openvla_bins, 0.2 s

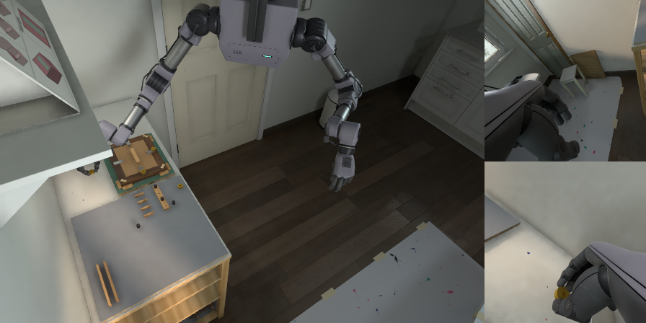R -681 45 1358, -12 69 72, -84 31 -44, 17, tips 15 28 125, 22 59 126, 5 60 126, -12 41 57, -27 39 52. L 370 88 1238, -9 68 73, 14 -72 68, 34, tips 15 -23 124, 23 -71 125, 5 -71 125, -11 -40 66, -27 -38 60. Base. Camera 1142, 8 -67 -73

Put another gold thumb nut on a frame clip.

129 118 118 128 128 128 5 128 130 127 128 128 128 128 127 127 128 128 128 128 128 128 128 128 128 128 128 128 90 128 128 128 128 128 128 128 128 128 128 128 128 128 128 128 128 128 128
